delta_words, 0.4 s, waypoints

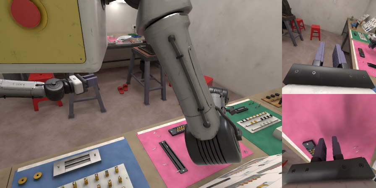R 312 493 544, 0 100 0, 30 0 -96, 18. L -219 333 691, 77 0 64, 64 0 -77, 24. Base. Camera 554, 2 51 86, 100 -3 0

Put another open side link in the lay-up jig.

R right 31 down 1 near 17 cw 25 L right 0 B500500500
